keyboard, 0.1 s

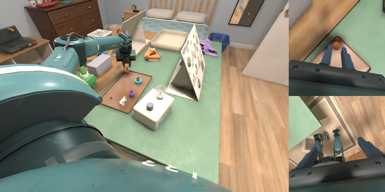R 319 216 -8, 0 100 0, 72 0 -69, 110. L -114 455 730, -6 92 38, 99 1 13, 24. Base. Head 44 45. Camera 533, 0 71 70, 100 0 0

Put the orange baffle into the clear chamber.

L> f5 w2
